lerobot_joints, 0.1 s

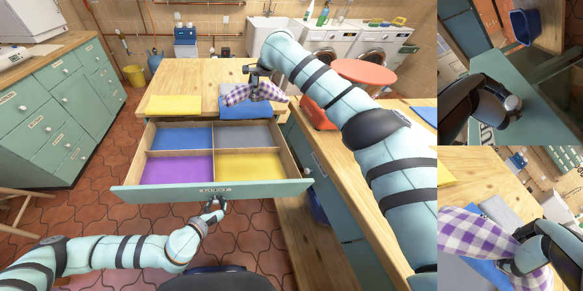R joints 95 41 -49 59 81 -89 61, 749 -169 938, 0 0 -100, 100 0 0, 14, tips 12 26 104, 18 52 105, 4 54 105. L joints 43 37 -79 122 -18 -64 20, 415 -8 699, 91 0 -42, 0 100 0, 7, tips 13 -31 103, 16 -51 104, 4 -50 102. Torso joints 140. Base. Head -3 34. Camera 222 -5 1242, 64 -4 -77, -5 -100 1
{"right_j1.pos": 94.6, "right_j2.pos": 40.9, "right_j3.pos": -49.3, "right_j4.pos": 59.0, "right_j5.pos": 81.2, "right_j6.pos": -89.3, "right_j7.pos": 61.3, "right_grip.pos": 17, "right_thumb_x.pos": 12.1, "right_thumb_y.pos": 26.4, "right_thumb_z.pos": 103.6, "right_index_x.pos": 18.2, "right_index_y.pos": 52.5, "right_index_z.pos": 104.6, "right_middle_x.pos": 3.6, "right_middle_y.pos": 53.7, "right_middle_z.pos": 104.8, "left_j1.pos": 42.6, "left_j2.pos": 37.3, "left_j3.pos": -78.7, "left_j4.pos": 122.3, "left_j5.pos": -17.8, "left_j6.pos": -63.5, "left_j7.pos": 19.6, "left_grip.pos": 8, "left_thumb_x.pos": 13.0, "left_thumb_y.pos": -30.9, "left_thumb_z.pos": 102.5, "left_index_x.pos": 16.3, "left_index_y.pos": -50.5, "left_index_z.pos": 103.7, "left_middle_x.pos": 3.9, "left_middle_y.pos": -49.8, "left_middle_z.pos": 102.4, "t1.pos": 139.6, "forward.pos": 0.0, "left.pos": 0.0, "turn_left.pos": 0.0, "pan.pos": -3.0, "tilt.pos": 34.4}

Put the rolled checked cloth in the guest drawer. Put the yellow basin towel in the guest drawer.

{"right_j1.pos": 94.6, "right_j2.pos": 40.9, "right_j3.pos": -49.3, "right_j4.pos": 59.1, "right_j5.pos": 81.2, "right_j6.pos": -89.4, "right_j7.pos": 61.3, "right_grip.pos": 1, "right_thumb_x.pos": 13.7, "right_thumb_y.pos": 38.7, "right_thumb_z.pos": 99.6, "right_index_x.pos": 17.6, "right_index_y.pos": 44.4, "right_index_z.pos": 101.9, "right_middle_x.pos": 3.7, "right_middle_y.pos": 50.8, "right_middle_z.pos": 103.6, "left_j1.pos": 42.1, "left_j2.pos": 37.1, "left_j3.pos": -78.8, "left_j4.pos": 122.6, "left_j5.pos": -17.6, "left_j6.pos": -64.2, "left_j7.pos": 19.5, "left_grip.pos": 0, "left_thumb_x.pos": 17.4, "left_thumb_y.pos": -53.8, "left_thumb_z.pos": 91.5, "left_index_x.pos": 16.7, "left_index_y.pos": -34.0, "left_index_z.pos": 96.2, "left_middle_x.pos": 4.1, "left_middle_y.pos": -45.0, "left_middle_z.pos": 100.7, "t1.pos": 139.5, "forward.pos": -0.2, "left.pos": -0.1, "turn_left.pos": 0.0, "pan.pos": -3.0, "tilt.pos": 34.5}
